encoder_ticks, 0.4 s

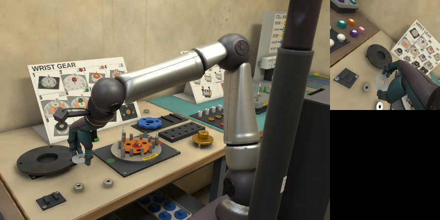R joints 22 24 89 105 -64 69 87, 406 288 943, 2 1 -100, 100 -2 2, 45, tips 15 16 124, 24 76 126, 6 75 125, -10 42 57, -22 41 52. Torso joints 499. Base. Camera -242 604 1338, 68 -65 -34, -68 -73 5
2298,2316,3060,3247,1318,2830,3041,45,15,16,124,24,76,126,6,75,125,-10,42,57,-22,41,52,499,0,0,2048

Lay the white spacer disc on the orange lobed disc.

2687,2400,3306,3352,1283,2795,2923,30,16,27,123,24,69,125,6,71,124,-10,42,57,-21,41,51,499,0,0,2048
